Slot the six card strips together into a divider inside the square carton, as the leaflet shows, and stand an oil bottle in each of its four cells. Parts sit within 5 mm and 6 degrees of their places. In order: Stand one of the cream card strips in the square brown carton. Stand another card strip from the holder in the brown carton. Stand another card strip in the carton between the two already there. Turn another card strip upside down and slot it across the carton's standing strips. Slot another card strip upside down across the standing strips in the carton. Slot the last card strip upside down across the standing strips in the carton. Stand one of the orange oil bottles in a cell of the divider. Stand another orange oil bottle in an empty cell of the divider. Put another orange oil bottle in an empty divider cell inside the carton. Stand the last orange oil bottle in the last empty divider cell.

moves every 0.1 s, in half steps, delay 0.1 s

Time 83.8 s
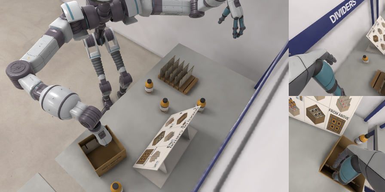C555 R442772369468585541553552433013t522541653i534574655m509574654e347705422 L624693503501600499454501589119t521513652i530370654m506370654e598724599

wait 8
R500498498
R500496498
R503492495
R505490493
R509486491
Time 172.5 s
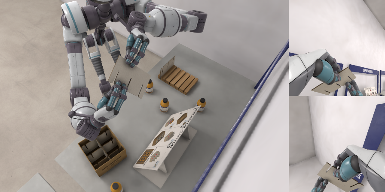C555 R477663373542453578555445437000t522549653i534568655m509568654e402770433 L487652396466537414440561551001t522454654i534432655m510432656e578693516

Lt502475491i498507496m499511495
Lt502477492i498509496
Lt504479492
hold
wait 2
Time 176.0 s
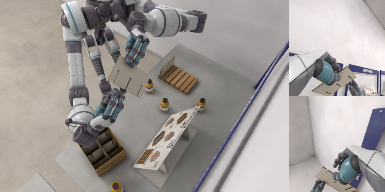C555 R474667366542454578555445437014t522541653i534575655m509575654e402767431 L487652396466537414440561551000t522451653i534432654m509433655e578693516

R454514504482504519500
R442518506477506523500
R436518507473506526500
R439520508471506526500e415466483
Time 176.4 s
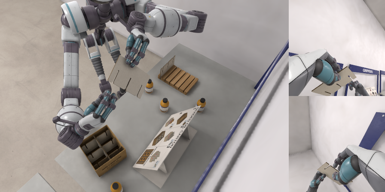C555 R464671367550471581561445443014t522541653i534575655m509575654e391765429 L487652396466537414440561551000t522451653i534432654m509433655e578693516

R439520508472506528500
R438520506472506528500 L500502498500502500500
R436520507472506528500 L491512491503506495500
R439522508472506528500 L480528485507510491500
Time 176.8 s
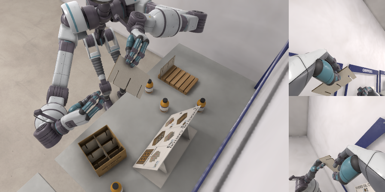C555 R451676369557499582569447451014t522541653i534575655m509575654e374758426 L487653396465538414440562552000t522451653i534432654m509433655e578693516

R439520508471506526500 L466544474510516484500e495496491
R439520508471506526500e464476499 L459556465513520478500e490492489
R439518510472506528500e434462501 L454562462513522476500e488488486
R443522510474506528500e445470499 L452566460515524476500e485488482
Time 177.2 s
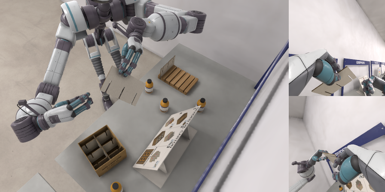C555 R438682371559526576577452457014t522541653i534575655m509575654e361751426 L479663390461549422456564563000t522451653i534432654m509433655e577692514

R437518509473506526500e428460508 L450564460515526476500e481482478
R441522510471506526500 L450564460515526476500e479476479
R439518512472506528500 L452566460515524476500e472472474
R441520512474506528500 L448564461515524476500e465468468
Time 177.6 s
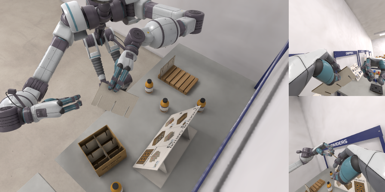C555 R425688373555552566583460462014t522541653i534575655m509575654e346744428 L469678382458564436480562575000t522451653i534432654m509433655e573688510

R443520510474506528500 L450568458517526475500e461464467
R441520510472506528500 L450566458515526476500e455456466
R441522512472506528500 L448566459515524476500
R443522514471506526500 L448566461515524476500
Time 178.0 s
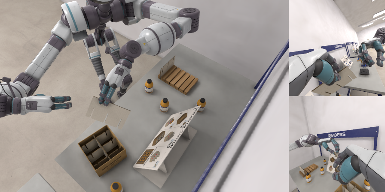C555 R412693375544574551589471465014t522541653i534575655m509575654e334738431 L458693374461578451505555583000t522451653i534432654m509433655e564681503

R443522514473504526500 L446564461515524476500
R443522514473506526500 L448566459515524476500
R443522512474506528500 L448566457515524476500
R443522512474506528500 L448568459515524476500
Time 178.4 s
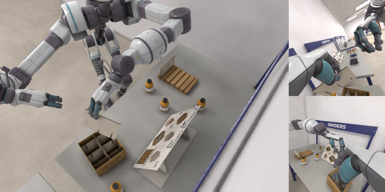C555 R399699377530590533592482465014t522541653i534575655m509575654e322734437 L447708366469589467529542586000t522451653i534432654m509433655e550675493

R445524514473506526500 L446568461515524476500
R445524514473506526500 L446568461515524476500e411536438
R445524514473504526500 L444566461515524476500
R449522513475504524500 L446566461513524476500
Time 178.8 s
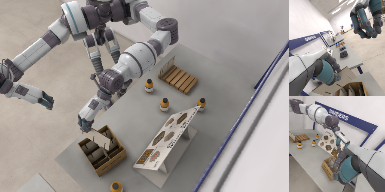C555 R386705379512598513593493464014t522541653i534575655m509575654e309730445 L436722358481597482550525583000t522451653i534432654m509433655e533682479

R461518509480504519500 L448566463513522476500
R473512506487504512500 L455560466511518478500
R488506504495502505500 L471552478506512485500
R496502503 L486540488501506492500
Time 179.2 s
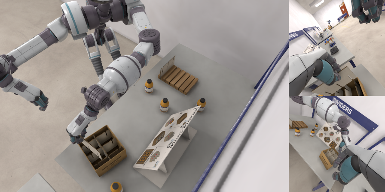C555 R378709380500600500592500461014t522541653i534575655m509575654e299725454 L426736351495600494565508575000t522451653i534432654m509433655e509691469

L499522496500502498500
Le498496498
Re498494500
hold
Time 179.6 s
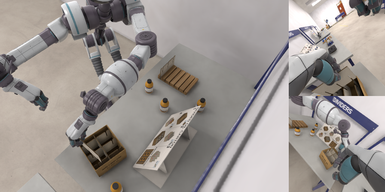C555 R378709381500600500592500461014t522541653i534575655m509575654e299725455 L426740350496600494567507574000t522451653i534432654m509433655e505694467

hold
hold
hold
hold
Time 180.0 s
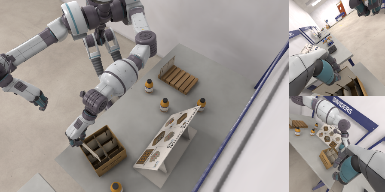C555 R378709381500600500592500461014t522541653i534575655m509575654e298724455 L425740350496600494567507574000t522451653i534432654m509433655e505694467

hold
L502508498498500498500
L503516495496500499500
L503520495
L502516498498500500500
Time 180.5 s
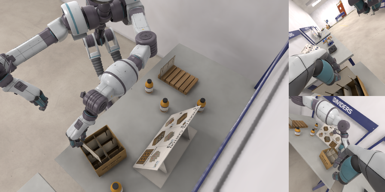C555 R378709381500600500592500461014t522541653i534575655m509575654e298724455 L426742350497600493567507574000t522451653i534432654m509433655e505695467

L502512500498504500500
L502506502500510500500
L505504503500514500500
L505502503500518500500
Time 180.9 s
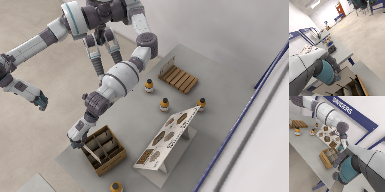C555 R378709381500600500592500461014t522541653i534575655m509575654e298724455 L426745349497600492569508572000t522451653i534432654m509433655e506697467

L505500503500520500500
L503500504500518500500
L503504504500514500500
L502504502500510500500
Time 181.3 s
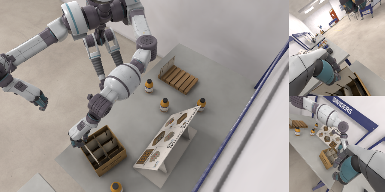C555 R378709381500600500592500461014t522541653i534575655m509575654e298724455 L427745350496600492579508561000t522451653i534432654m509433655e505702466

L502506502500506500500
L500510502
L500512500
L500512500
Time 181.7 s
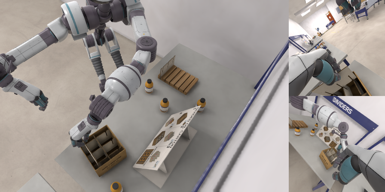C555 R378709381500600500592500461014t522541653i534575655m509575654e298724455 L427746351495600492581508558000t522451653i534432654m509433655e505703466

L500512500
L500514500
L500516500e500502498
L500518500
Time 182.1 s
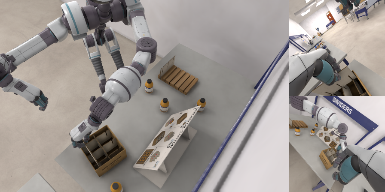C555 R378709381500600500592500461014t522541653i534575655m509575654e298724455 L427750350495600492581508558000t522451653i534432654m509433655e505704466

L500518500
L498520500
L500520500
L500520500
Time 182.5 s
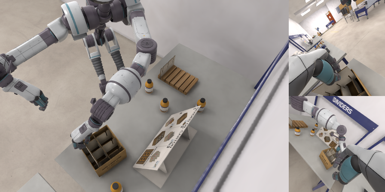C555 R378709381500600500592500461014t522541653i534575655m509575654e298725455 L427753350495600492581508558000t522451653i534432654m509433655e505706466

L500520500
L500518500
L500510500
hold
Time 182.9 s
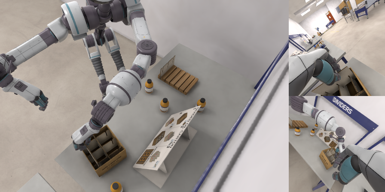C555 R378709381500600500592500461014t522541653i534575655m509575654e298725455 L427757350495600492581508558000t522451653i534432654m509433655e505709466

hold
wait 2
L500506500
L502510502502502502500
L502512502
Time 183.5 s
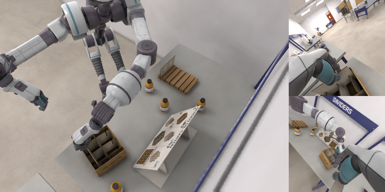C555 R378709381500600500592500461014t522541653i534575655m509575654e298725455 L427758350495600492581508558000t522451653i534432654m509433655e505709466

L500512500
L498514500
L498516500
L500518500
